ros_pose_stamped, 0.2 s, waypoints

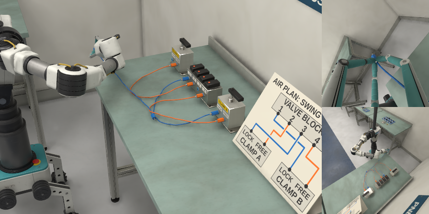R 473 -3 948, -3 89 -46, 1 -46 -89, 3, tips 0 -6 197, 9 3 199, -8 2 199. Base. Camera 64 -1983 1947, 29 78 -56, 93 -36 -1
pose: {position: {x: 0.4732, y: -0.0025, z: 0.9481}, orientation: {x: -0.854, y: -0.011, z: 0.009, w: 0.519}}
gripper: {position: 0.0032}
thumb: {thumb_x: 0.0000, thumb_y: -0.0061, thumb_z: 0.1974}
index: {index_x: 0.0090, index_y: 0.0026, index_z: 0.1988}
middle: {middle_x: -0.0081, middle_y: 0.0025, middle_z: 0.1988}
base: {forward: 0.0000, left: 0.0000, turn_left: 0.000}

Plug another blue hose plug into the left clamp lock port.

pose: {position: {x: 0.4809, y: 0.0389, z: 0.9508}, orientation: {x: -0.852, y: 0.005, z: -0.004, w: 0.523}}
gripper: {position: 0.0000}
thumb: {thumb_x: 0.0000, thumb_y: -0.0042, thumb_z: 0.1970}
index: {index_x: 0.0016, index_y: 0.0004, index_z: 0.1965}
middle: {middle_x: -0.0005, middle_y: 0.0004, middle_z: 0.1959}
